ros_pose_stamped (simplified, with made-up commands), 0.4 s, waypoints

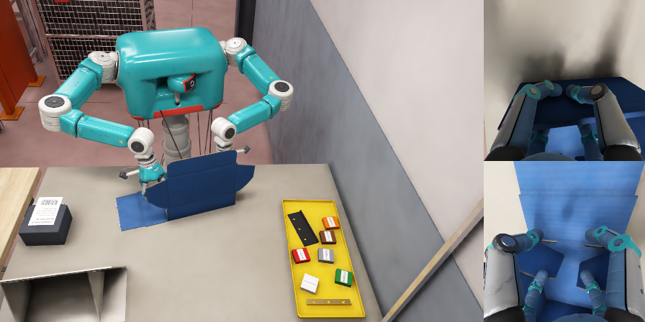R 524 -172 66, 22 11 -97, -70 71 -8, 70, tips 0 -43 123, 42 0 123, 0 41 123, -42 0 123. L 500 88 42, 16 1 -99, 68 72 12, 10, tips 0 12 122, 13 0 122, 0 -11 122, -12 0 122. Base. Camera 1394 -240 1061, -66 29 -70, 34 94 7
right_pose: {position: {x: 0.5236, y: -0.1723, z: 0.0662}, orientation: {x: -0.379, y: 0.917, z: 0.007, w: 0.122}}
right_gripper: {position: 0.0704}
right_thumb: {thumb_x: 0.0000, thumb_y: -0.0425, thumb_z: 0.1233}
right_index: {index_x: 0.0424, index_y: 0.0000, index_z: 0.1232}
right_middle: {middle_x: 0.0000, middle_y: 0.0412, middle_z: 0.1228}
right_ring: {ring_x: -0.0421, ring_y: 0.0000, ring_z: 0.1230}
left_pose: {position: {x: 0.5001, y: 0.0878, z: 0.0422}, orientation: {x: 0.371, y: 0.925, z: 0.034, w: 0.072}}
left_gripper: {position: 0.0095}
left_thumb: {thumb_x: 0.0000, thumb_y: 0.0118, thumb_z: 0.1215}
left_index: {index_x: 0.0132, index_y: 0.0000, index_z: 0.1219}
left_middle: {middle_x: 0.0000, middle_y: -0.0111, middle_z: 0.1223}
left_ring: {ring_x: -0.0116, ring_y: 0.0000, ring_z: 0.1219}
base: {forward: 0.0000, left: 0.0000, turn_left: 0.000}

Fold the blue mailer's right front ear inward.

right_pose: {position: {x: 0.5074, y: -0.1449, z: 0.0564}, orientation: {x: -0.386, y: 0.915, z: 0.109, w: 0.037}}
right_gripper: {position: 0.0735}
right_middle: {middle_x: 0.0000, middle_y: 0.0443, middle_z: 0.1227}
right_ring: {ring_x: -0.0431, ring_y: 0.0000, ring_z: 0.1230}
left_pose: {position: {x: 0.4991, y: 0.0881, z: 0.0269}, orientation: {x: 0.370, y: 0.926, z: 0.035, w: 0.066}}
left_gripper: {position: 0.0000}
left_thumb: {thumb_x: 0.0000, thumb_y: -0.0126, thumb_z: 0.1028}
left_index: {index_x: -0.0220, index_y: 0.0000, index_z: 0.0916}
left_middle: {middle_x: 0.0000, middle_y: 0.0246, middle_z: 0.0900}
left_ring: {ring_x: 0.0234, ring_y: 0.0000, ring_z: 0.0907}
